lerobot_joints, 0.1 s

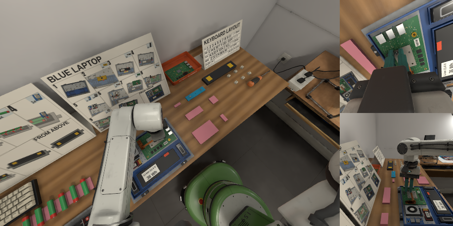R joints -92 68 111 118 -61 -83 71, 613 144 43, 0 0 -100, -97 22 0, 12. Torso joints 493. Base. Head -35 68. Camera 489 162 569, 31 -22 -93, -57 -82 0
{"j1.pos": -92.0, "j2.pos": 68.3, "j3.pos": 110.7, "j4.pos": 117.7, "j5.pos": -61.4, "j6.pos": -83.2, "j7.pos": 71.5, "grip.pos": 13, "t1.pos": 493.1, "forward.pos": 0.0, "left.pos": 0.0, "turn_left.pos": 0.0, "pan.pos": -35.0, "tilt.pos": 67.9}

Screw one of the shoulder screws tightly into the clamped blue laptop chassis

{"j1.pos": -95.0, "j2.pos": 62.5, "j3.pos": 107.5, "j4.pos": 118.4, "j5.pos": -57.6, "j6.pos": -89.1, "j7.pos": 45.5, "grip.pos": 13, "t1.pos": 493.0, "forward.pos": -0.1, "left.pos": -0.1, "turn_left.pos": 0.0, "pan.pos": -34.9, "tilt.pos": 67.9}
